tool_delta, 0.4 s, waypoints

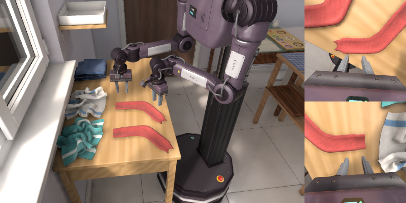R -159 738 991, 0 100 0, -100 0 -7, 37. L 28 738 902, 0 100 0, -55 0 83, 37. Base. Camera 1577, 0 64 77, 100 0 0

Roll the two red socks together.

R499500500500500500500 L499500500500500500500 B507529510
